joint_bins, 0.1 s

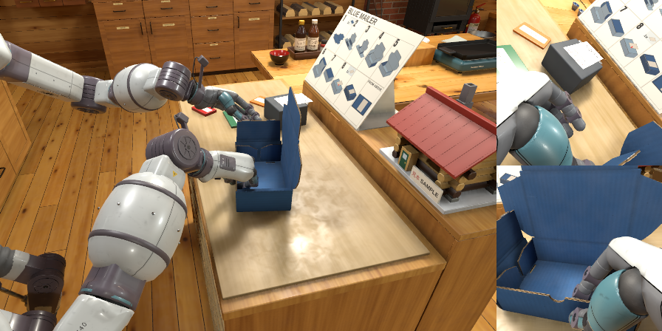R joints 65 40 -48 123 24 -72 89, 699 -40 830, 15 52 -84, 96 -28 0, 0, tips 21 48 152, 30 65 154, 6 66 154. L joints 64 41 -40 119 14 -76 136, 791 144 891, 61 -60 -51, -53 -79 31, 44, tips 22 -26 154, 30 -90 154, 6 -90 154. Torso joints 384. Base. Camera 538 -760 1388, 21 79 -57, 96 -26 -1

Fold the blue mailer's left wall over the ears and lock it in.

128 128 128 128 128 128 128 0 128 128 128 128 128 128 128 128 128 131 128 127 127 132 124 129 95 128 128 128 128 128 128 128 128 128 128 128 128 128
